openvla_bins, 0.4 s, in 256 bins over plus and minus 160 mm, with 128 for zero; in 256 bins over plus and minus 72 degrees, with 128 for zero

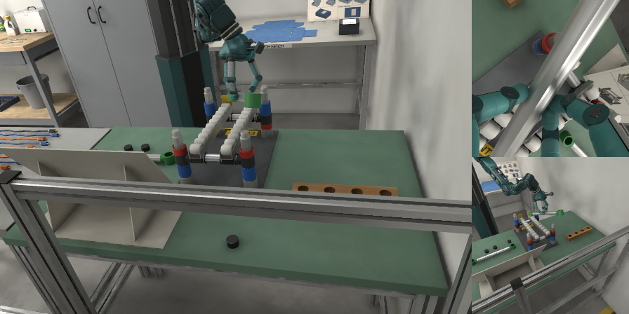R 2 -175 1007, -1 98 20, -99 3 -16, 15, tips 0 -35 152, 6 3 153, -5 3 151. Base. Camera 664, -11 -83 -54

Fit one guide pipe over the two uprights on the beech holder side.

152 124 165 160 162 131 31 128 128 128 128 128 128 128 128 128 128 128 128
